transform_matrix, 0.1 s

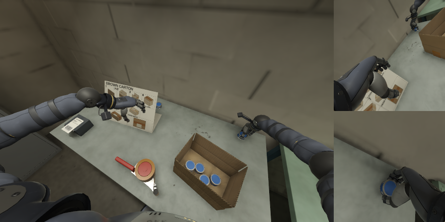R 623 -440 804, -22 13 -97, 83 -50 -26, 48, tips 15 18 124, 22 80 125, 4 81 125, -13 77 122, -27 79 109. L 478 231 1057, 12 -12 -99, -70 69 -17, 75, tips 15 -2 124, 21 -92 125, 4 -92 125, -13 -92 122, -27 -92 108. Base. Head 9 47. Camera 128 13 1496, 67 11 -73, 16 -99 0
right matrix: 0.518 0.827 -0.218 0.623 0.856 -0.500 0.135 -0.440 0.002 -0.256 -0.967 0.804; gripper: 0.048; thumb: 0.015 0.018 0.124; index: 0.022 0.080 0.125; middle: 0.004 0.081 0.125; ring: -0.013 0.077 0.122; little: -0.027 0.079 0.109
left matrix: -0.705 -0.699 0.120 0.478 -0.709 0.694 -0.121 0.231 0.001 -0.171 -0.985 1.057; gripper: 0.075; thumb: 0.015 -0.002 0.124; index: 0.021 -0.092 0.125; middle: 0.004 -0.092 0.125; ring: -0.013 -0.092 0.122; little: -0.027 -0.092 0.108
base: 0.000 0.000 0.000
head: 0.158 0.820

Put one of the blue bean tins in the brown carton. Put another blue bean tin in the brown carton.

right matrix: 0.518 0.827 -0.219 0.623 0.856 -0.499 0.136 -0.440 0.003 -0.258 -0.966 0.812; gripper: 0.032; thumb: 0.019 0.056 0.111; index: 0.021 0.054 0.119; middle: 0.005 0.065 0.122; ring: -0.013 0.073 0.122; little: -0.027 0.075 0.109
left matrix: -0.705 -0.699 0.120 0.479 -0.709 0.695 -0.121 0.230 0.001 -0.171 -0.985 1.057; middle: 0.004 -0.093 0.125; ring: -0.013 -0.093 0.122; little: -0.028 -0.094 0.107
